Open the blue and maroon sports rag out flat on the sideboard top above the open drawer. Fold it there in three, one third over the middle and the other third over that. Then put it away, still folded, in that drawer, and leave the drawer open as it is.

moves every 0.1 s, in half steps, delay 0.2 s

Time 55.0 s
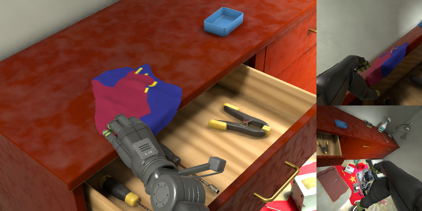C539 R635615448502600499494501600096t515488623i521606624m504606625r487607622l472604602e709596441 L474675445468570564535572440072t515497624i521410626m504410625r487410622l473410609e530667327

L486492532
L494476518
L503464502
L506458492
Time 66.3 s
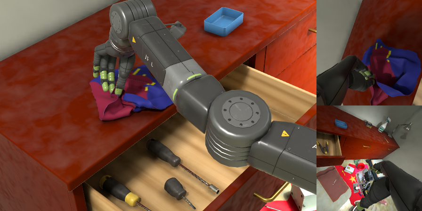C539 R635615448502600499494501600096t515488623i521606624m504606625r487607622l472604602e709595441 L466665482485597481531486406000t514464625i522453625m503454625r488453621l472410609e524631404

hold
hold
hold
hold
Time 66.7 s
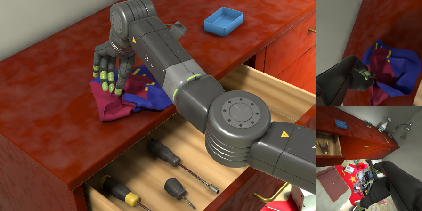C539 R635615448502600499494501600096t515488623i521606624m504606625r487607622l472604602e709595441 L466665482485597481531486406000t514464625i522453625m503454625r488453621l472410609e524631404

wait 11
L507486478513498500500e478520453
L511476456527496501500
L509470439536494500500
L512472441537496498500
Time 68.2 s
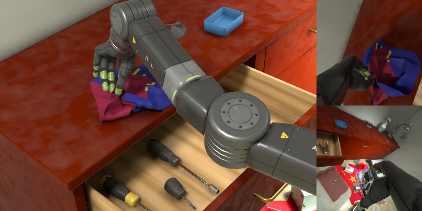C539 R635616448502600499494502600096t515488623i521606624m504606625r487607622l472604602e709595441 L467664480485598486531491406000t514464625i522453625m503454625r488453621l472410609e519634393

L514480443536498500500
L512490441536498500500
L512498441536500500500
L512504441534502498500
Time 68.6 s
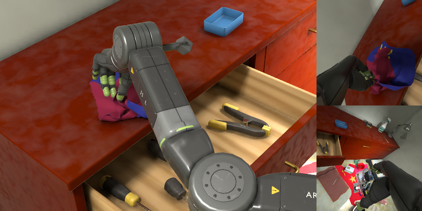C539 R635615448502600499494501600096t515488623i521606624m504606625r487607622l472604602e709595441 L469660470485599507534512407000t514464625i522453625m503454625r488453621l472410609e515640375

L514508443535502497500
L514512443536500500500
L514520443534500501500e528542408
L515532444532498504500e534538410
